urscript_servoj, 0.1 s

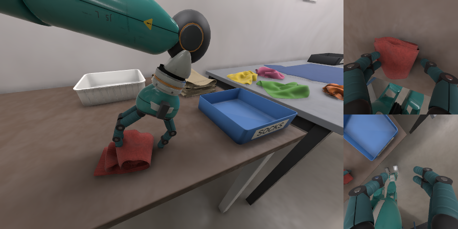R joints 115 86 -97 108 -68 85 -37, 415 -316 281, 0 1 -100, -20 -98 -1, 55, tips 0 -37 145, 12 35 147, -12 35 147. L joints 84 31 -86 93 -95 100 12, 380 112 39, -15 40 -90, 33 -84 -43, 87, tips 0 53 145, 12 -52 147, -12 -52 147. Torso joints 484. Base. Head 8 35. Camera 195 12 257, 81 11 -57, 14 -99 0
servoj([2.0084, 1.5055, -1.6940, 1.8851, -1.1865, 1.4917, -0.6444]) # right
rq_move(144) # right
set_thumb([0.000, -0.037, 0.145]) # right
set_index([0.012, 0.035, 0.147]) # right
set_middle([-0.012, 0.035, 0.147]) # right
servoj([1.4614, 0.5438, -1.4999, 1.6253, -1.6655, 1.7402, 0.2034]) # left
rq_move(78) # left
set_thumb([0.000, 0.053, 0.145]) # left
set_index([0.012, -0.052, 0.147]) # left
set_middle([-0.012, -0.052, 0.147]) # left
set_torso([0.484])
set_base([0.000, 0.000, 0.0000])
set_head([0.1390, 0.6112])

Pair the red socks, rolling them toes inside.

set_thumb([0.000, -0.037, 0.146]) # right
servoj([1.4542, 0.5572, -1.4959, 1.6381, -1.6716, 1.7249, 0.2005]) # left
rq_move(82) # left
set_thumb([0.000, 0.051, 0.145]) # left
set_index([0.012, -0.050, 0.147]) # left
set_middle([-0.012, -0.050, 0.147]) # left
